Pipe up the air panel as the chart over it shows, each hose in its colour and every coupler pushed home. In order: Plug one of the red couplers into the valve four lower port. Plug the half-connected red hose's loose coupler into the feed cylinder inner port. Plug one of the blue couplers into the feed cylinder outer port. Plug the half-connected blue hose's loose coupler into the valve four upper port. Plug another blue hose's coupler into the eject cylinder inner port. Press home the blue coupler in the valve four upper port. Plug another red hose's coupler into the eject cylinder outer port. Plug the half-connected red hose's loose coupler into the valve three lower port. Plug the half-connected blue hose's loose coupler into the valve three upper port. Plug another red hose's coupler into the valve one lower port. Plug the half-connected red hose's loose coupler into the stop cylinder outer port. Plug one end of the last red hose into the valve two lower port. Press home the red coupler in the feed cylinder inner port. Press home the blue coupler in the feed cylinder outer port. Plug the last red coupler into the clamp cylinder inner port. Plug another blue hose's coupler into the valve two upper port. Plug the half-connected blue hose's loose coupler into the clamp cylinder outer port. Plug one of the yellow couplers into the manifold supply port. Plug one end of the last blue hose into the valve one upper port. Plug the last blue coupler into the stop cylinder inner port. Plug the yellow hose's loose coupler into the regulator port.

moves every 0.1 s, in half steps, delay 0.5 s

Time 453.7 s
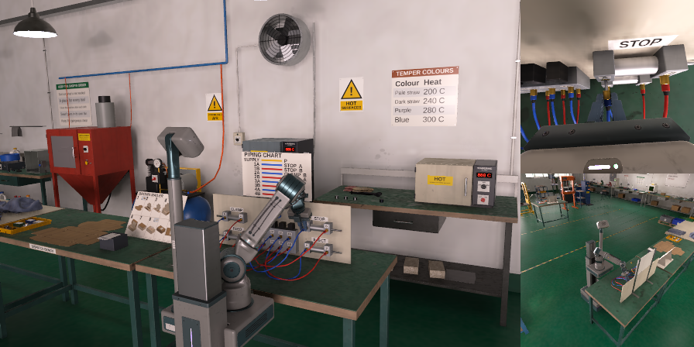C510 R554667775522589540587501451014e530592668

R508498509
R508498509
R508498509
R508498509
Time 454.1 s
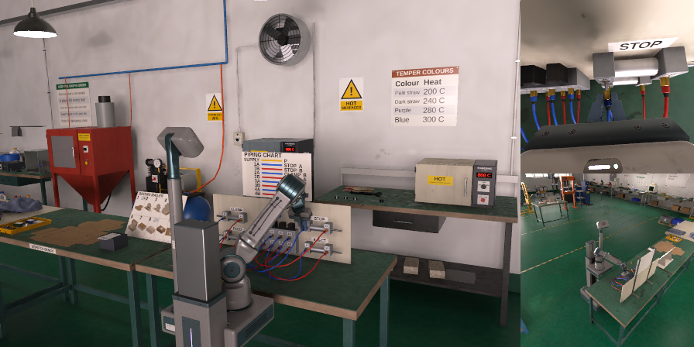C510 R554667776522589540587501451014e530593669

hold
hold
R504498502504500499514
R502498499504500499510
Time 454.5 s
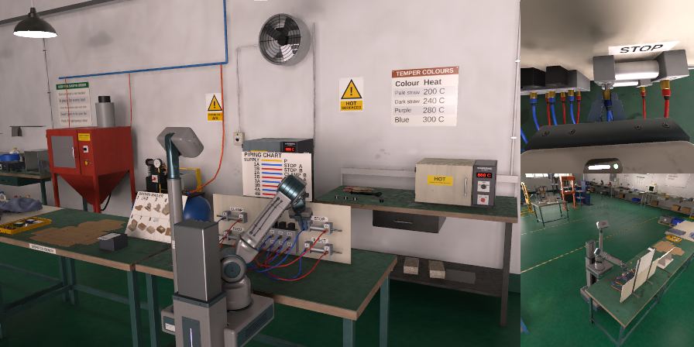C510 R555667777521589540587501451014e531594670

R499500496502500499500
hold
hold
hold
hold
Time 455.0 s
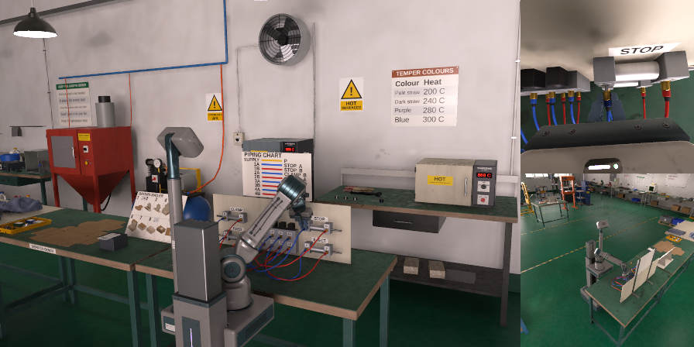C510 R555667778522589540587501451025e531594670

hold
R491502487503502497503
R484506475506502495494
R477506467505502496500
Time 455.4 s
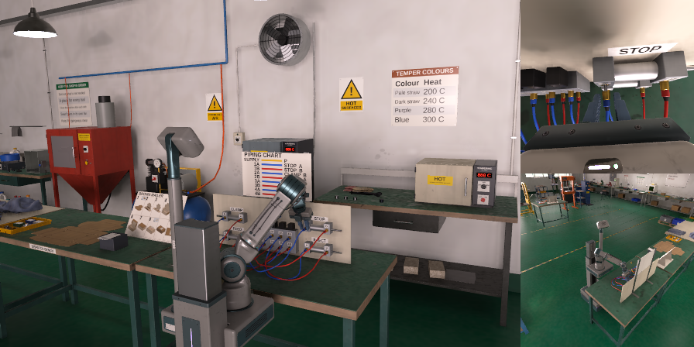C510 R555667777522589541587501451024e531593669

R478508469503502500487
R485508479
R490504488500500500500
hold
hold
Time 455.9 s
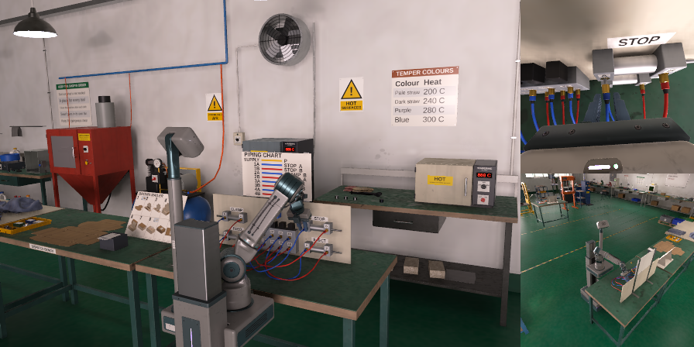C510 R553667774525587543587500450018e528591667

hold
R504500505
R506500510
R509500513
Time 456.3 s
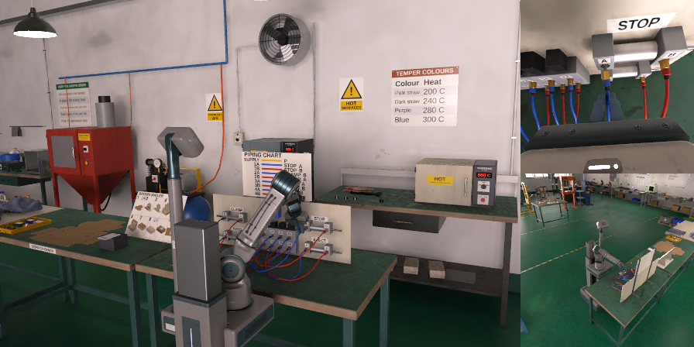C510 R550669770525587543586501450008e524588663

R509500513
R506502513
R508498512
R509496516
R513498521
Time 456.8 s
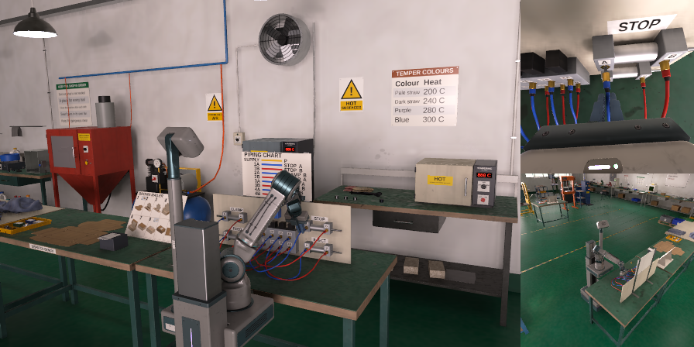C510 R550669770525587543586501450008e525588664

R512500524
R511500519
R509500516
R510498515
